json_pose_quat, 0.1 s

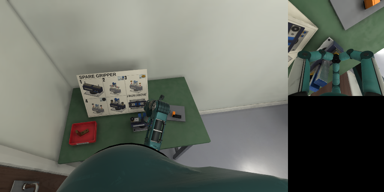R 422 -184 90, 0 0 -100, -100 -5 0, 16, tips 0 -17 135, 15 9 134, -13 7 134. Base. Camera 99 -23 845, 54 -18 -82, -32 -95 0
{"arm": {"position": [0.422, -0.184, 0.090], "rotation": [0.003, -0.726, 0.687, 0.000], "gripper": 0.016, "thumb": [0.000, -0.017, 0.135], "index": [0.015, 0.009, 0.134], "middle": [-0.013, 0.007, 0.134]}, "base": [0.000, 0.000, 0.000]}

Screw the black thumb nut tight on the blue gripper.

{"arm": {"position": [0.422, -0.185, 0.092], "rotation": [-0.002, -0.647, 0.762, -0.001], "gripper": 0.001, "thumb": [0.000, 0.005, 0.117], "index": [-0.012, -0.007, 0.107], "middle": [0.013, -0.007, 0.107]}}
